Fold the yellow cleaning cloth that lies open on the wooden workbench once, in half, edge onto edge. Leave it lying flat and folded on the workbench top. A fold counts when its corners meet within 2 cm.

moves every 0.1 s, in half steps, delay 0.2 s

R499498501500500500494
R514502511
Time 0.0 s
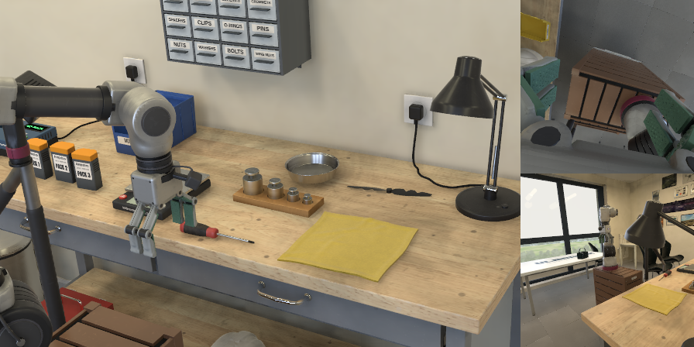C525 R438695604499600500447500415112

R538508527500500500487
R557514537500498500500
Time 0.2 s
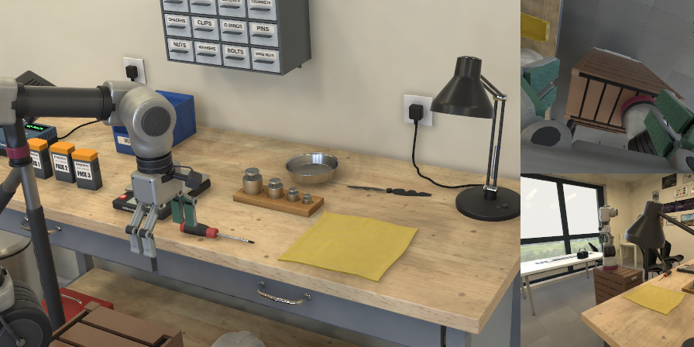C525 R440696604499600501447500415110

R562516540500498500492
R562518540
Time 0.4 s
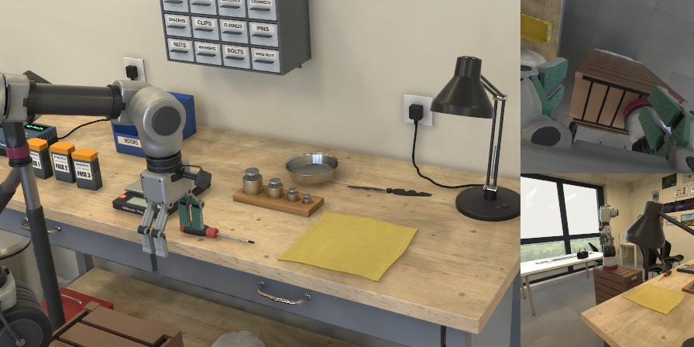C525 R446697608499600500448500415099

R564520538500500497492
R565520540500498497500
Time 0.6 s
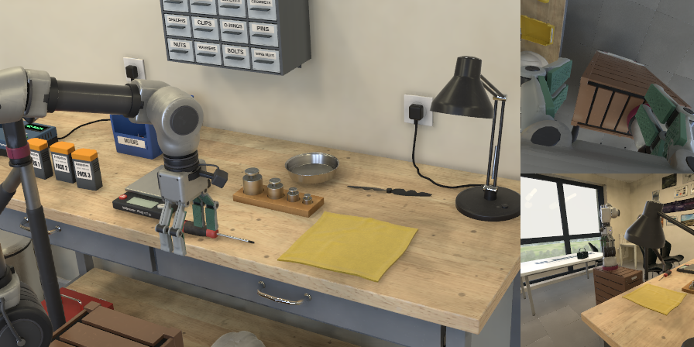C525 R452700612498600500448499415091

R566522541500498497492
R568524542
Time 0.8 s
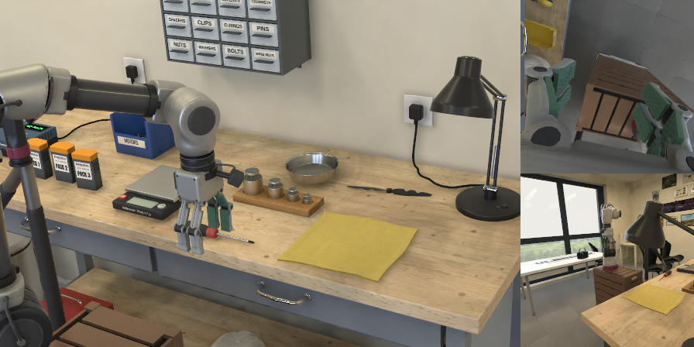C525 R460702616499600500448499414084

R568526542501498499491
R569528544
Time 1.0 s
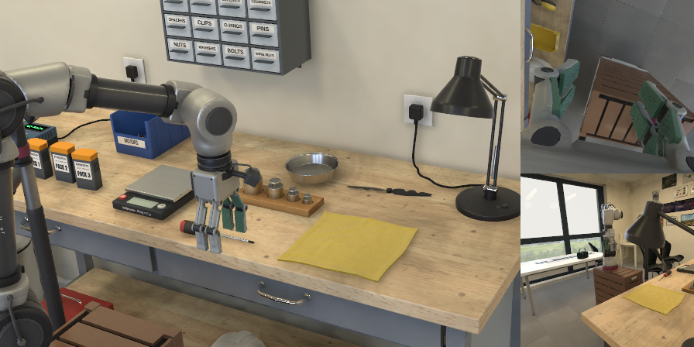C525 R467705621499600500448499414077

R571530542501498499491
R571530542
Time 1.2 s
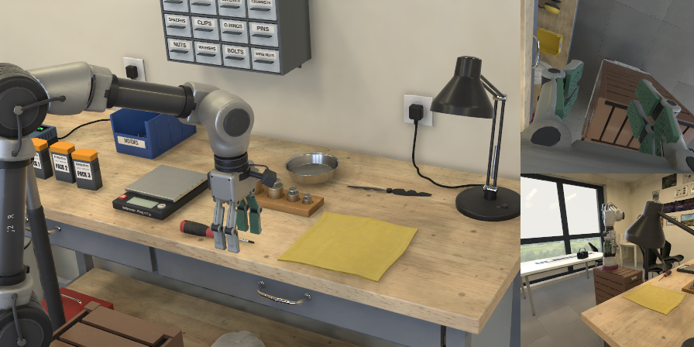C525 R476709626499600500449499414065

R572532544500500497490
R573534545500498497500
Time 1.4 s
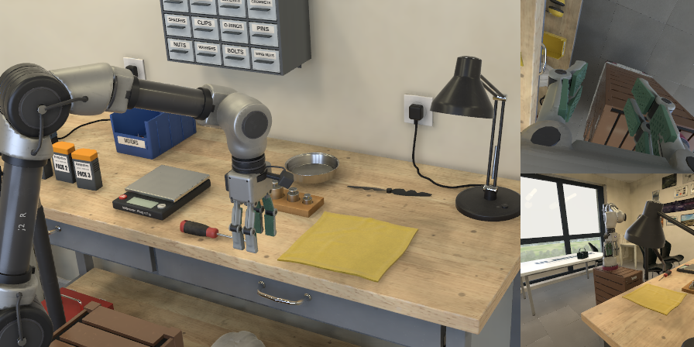C525 R484713631499600500450499414057

R576538545501498499490
R579540548501498499500
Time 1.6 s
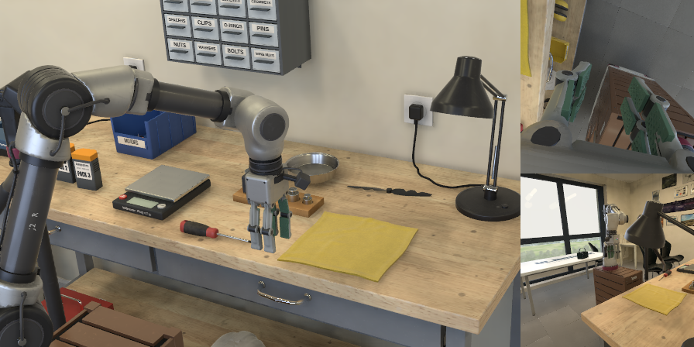C525 R490716635499600500450499413051

R581542550500498497496
R579542548
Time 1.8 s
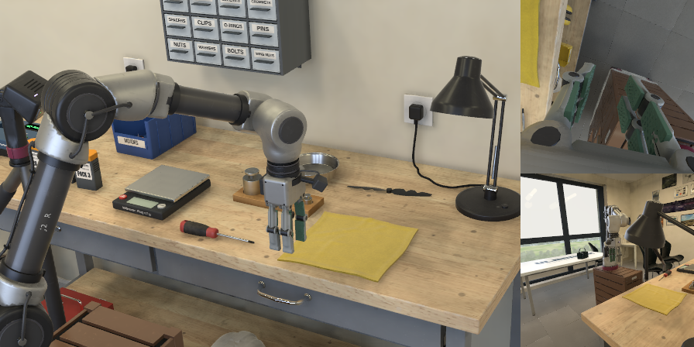C525 R499720640499600500451499413041

R578544547501500499494
R575544544
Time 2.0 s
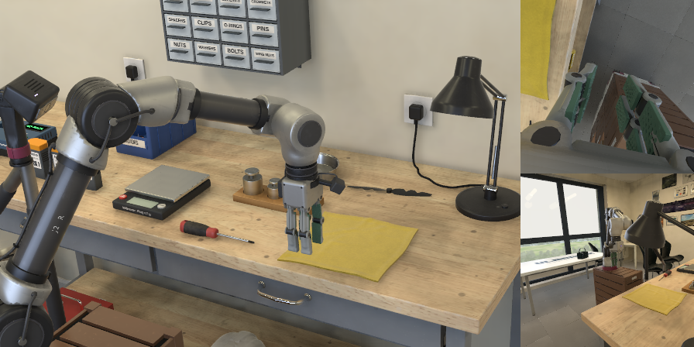C525 R508725645499600499451499413038

R572546541501498496500
R566546538
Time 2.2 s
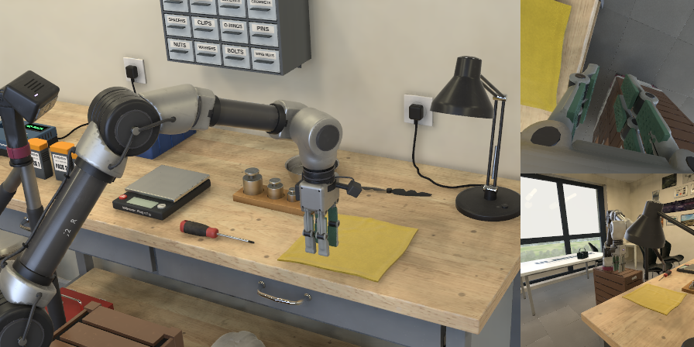C525 R516730650498600499451499413032

R564546538
R559544537501500499500
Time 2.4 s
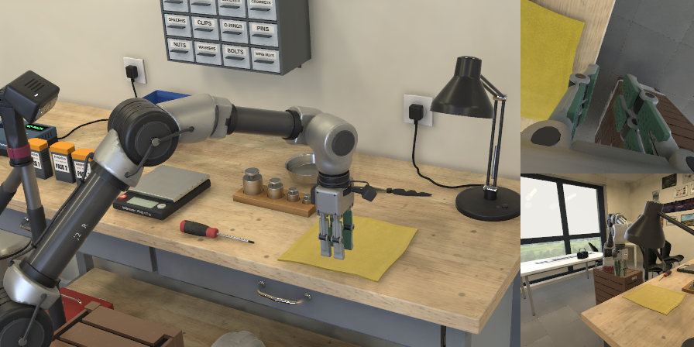C525 R523736654499600499452499412032

R555544533
R540530523
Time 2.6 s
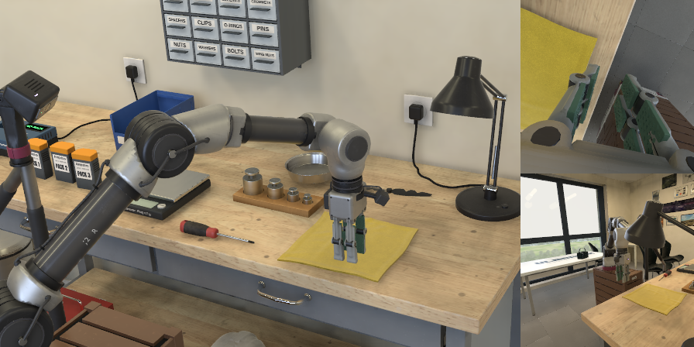C525 R530741658499600500452499412032

R517512511
hold
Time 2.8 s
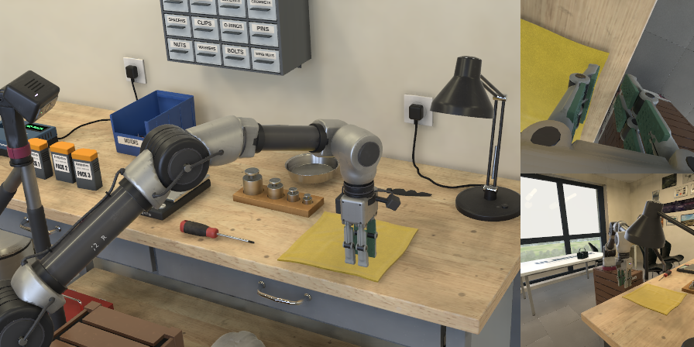C525 R535745661499600500452499412032

hold
hold
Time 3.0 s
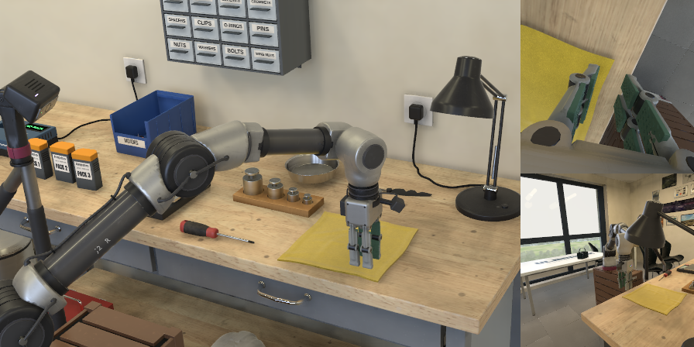C525 R535746662500600500452500412032

hold
hold
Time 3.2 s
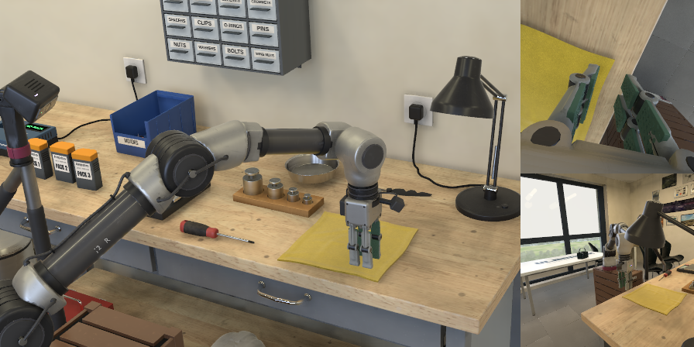C525 R535745662500600500452500412032

R496492499
hold
hold
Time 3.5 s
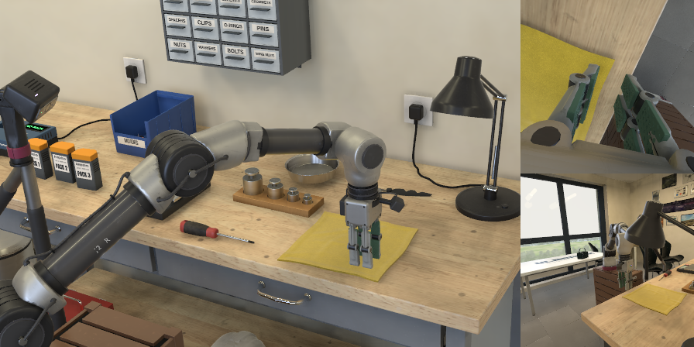C525 R535745662500600500452500412032

hold
R496514501500508500500
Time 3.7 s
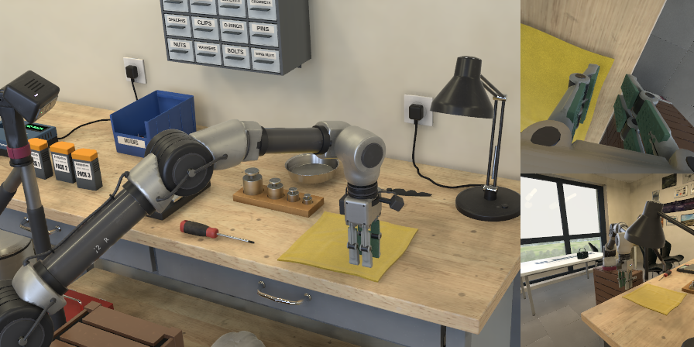C525 R535745662500600500452500412032

R494530503500516500500
R494538503500520500500
R496536501500518500500
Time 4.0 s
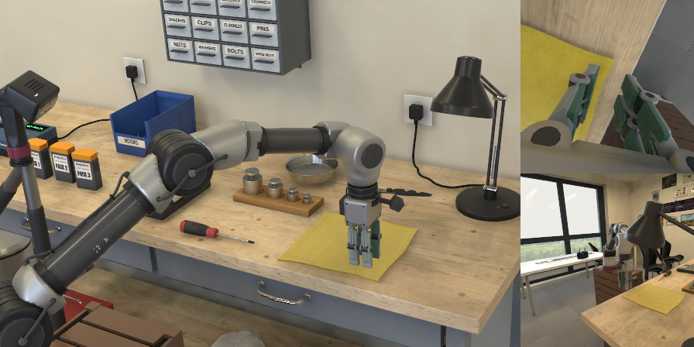C525 R535747662500600500449500414032

R497532500
R499522499
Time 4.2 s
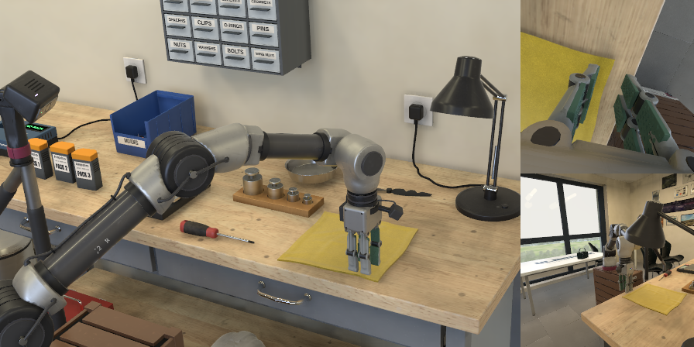C525 R535752662500600500442500418032

R499510499
hold
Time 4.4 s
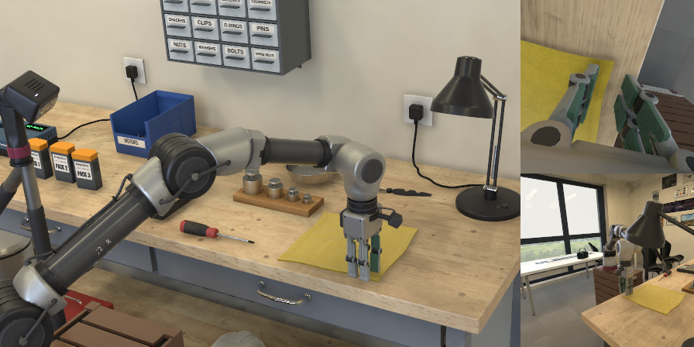C525 R535755662499600500440499420032

hold
R497500500
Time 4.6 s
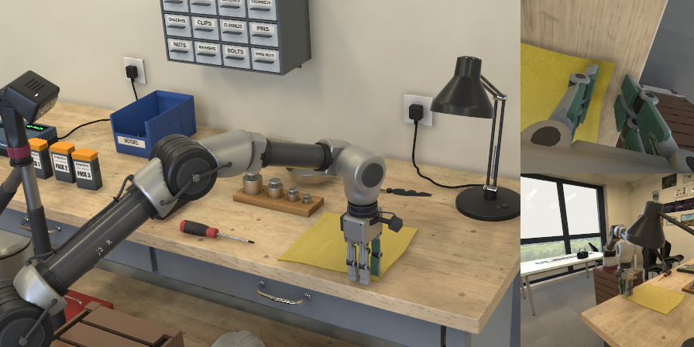C525 R535756662499600500440500420032

R497502500
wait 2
R497500500500502500492
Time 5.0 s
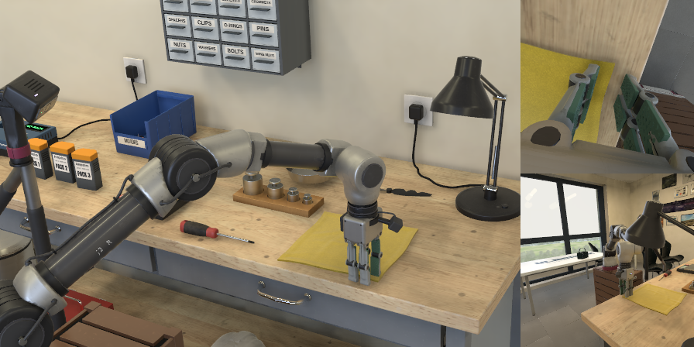C525 R535756662500600500440500420032

R499500501500502500484
hold
R499500501499500499477
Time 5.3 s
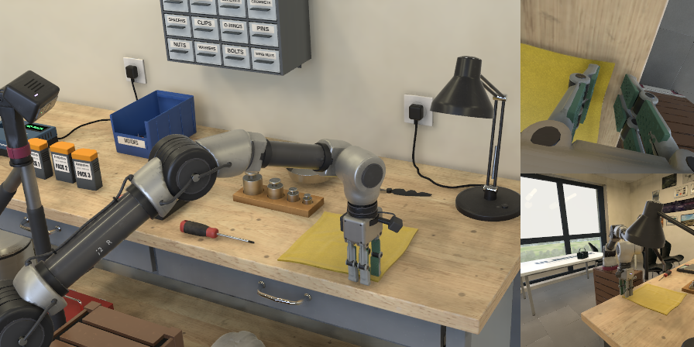C525 R535756662500600500440500420032

R499500501
R497500500500498500494
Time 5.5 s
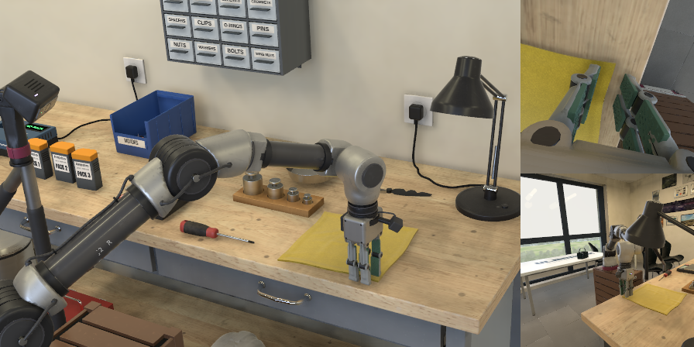C525 R535757663500600500440500420012

R497500500
R499500501
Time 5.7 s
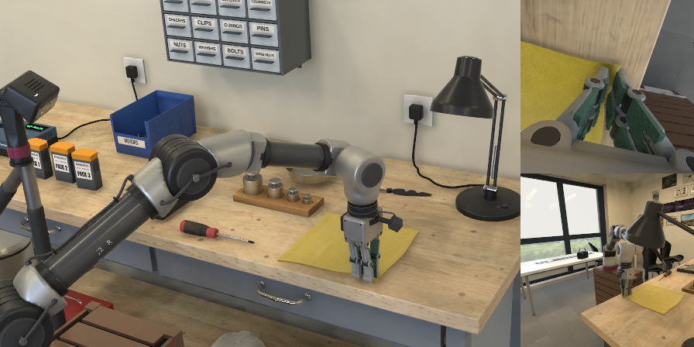C525 R535757663500600500440500420005

hold
R499500501
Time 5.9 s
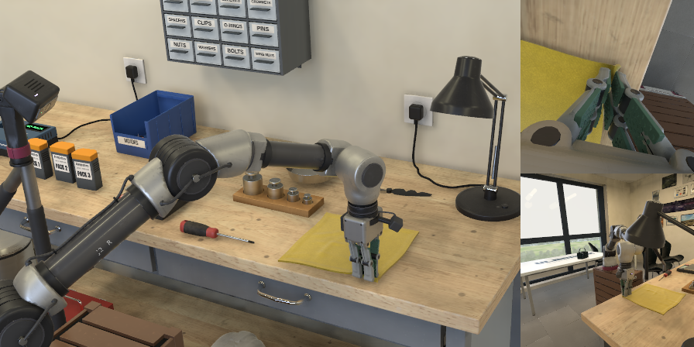C525 R535757663500600500440500420005

R499500501
R500500503
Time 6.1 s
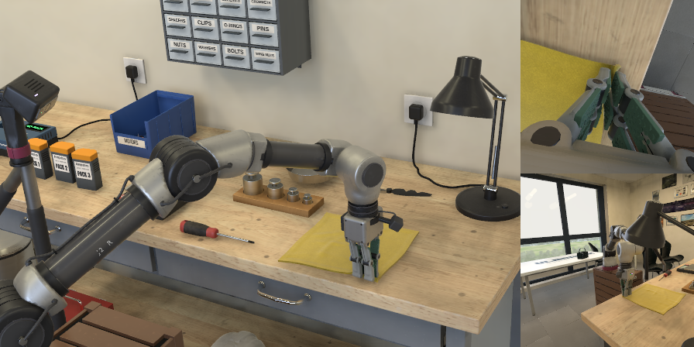C525 R536757663500600500440500420005

hold
R497496500
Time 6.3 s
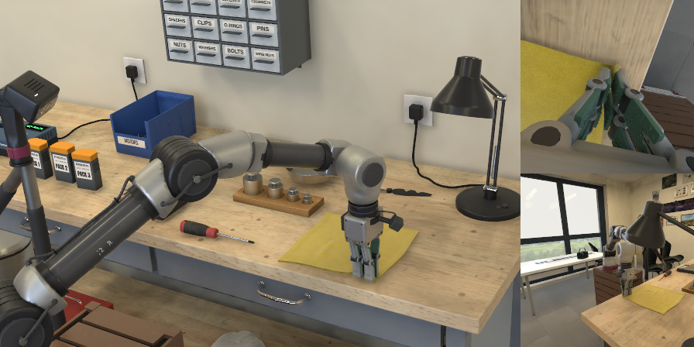C525 R536756663500600500440500420005

R493482493500492500500
R490466487500484500500
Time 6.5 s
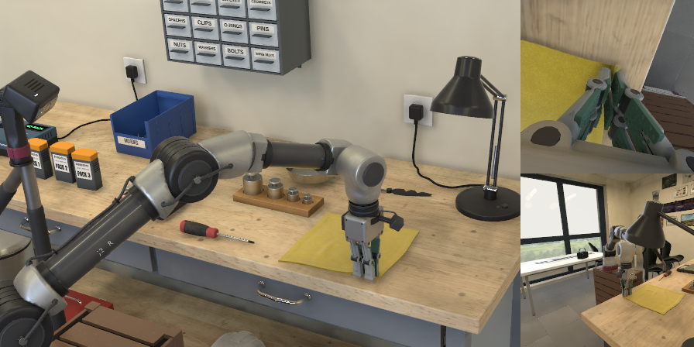C525 R536756663500600500440500420005

R497448497503484497500
R507442516508490494500
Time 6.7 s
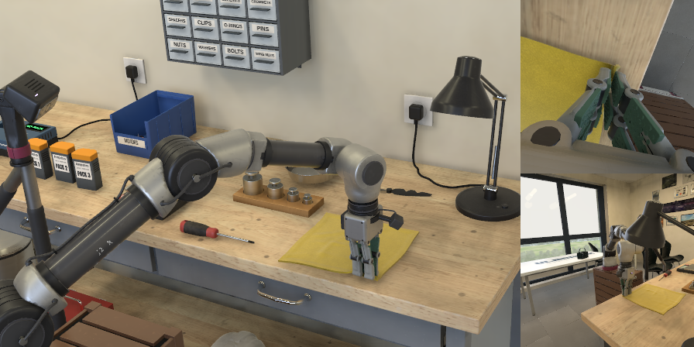C525 R535752662500600500446500416004

R518440533516496490500
R525440542521500487500
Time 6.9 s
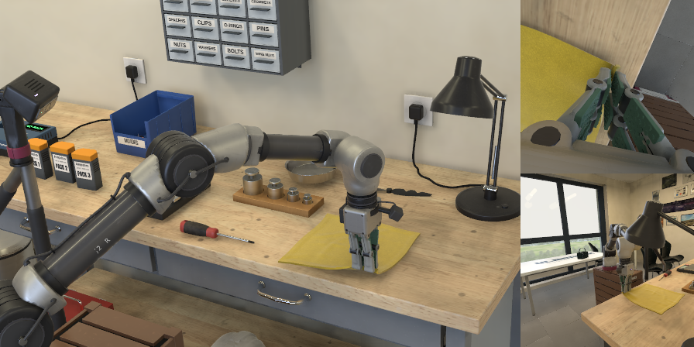C525 R536748664502600503449504414004

R531442554523500486500
R534450557521500487500
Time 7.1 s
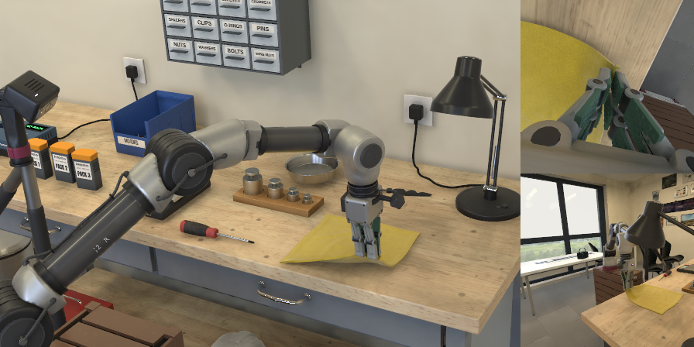C525 R539742668506599510449512415004

R521468538514500492500
R507486513507500496500
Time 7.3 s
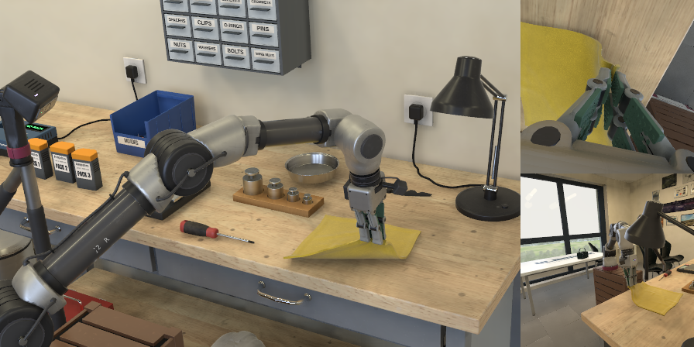C525 R543736675511598518450521416004

hold
hold
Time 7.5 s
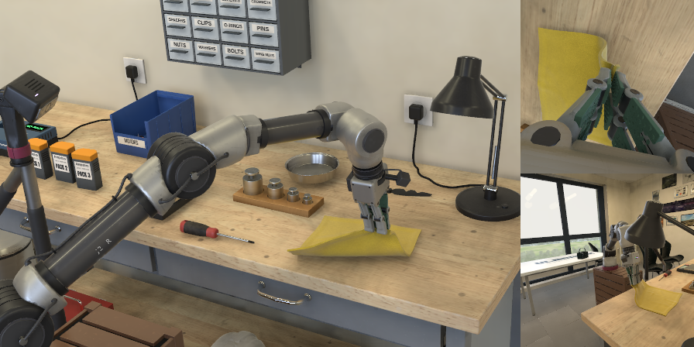C525 R544735676512597520450524417004

hold
hold
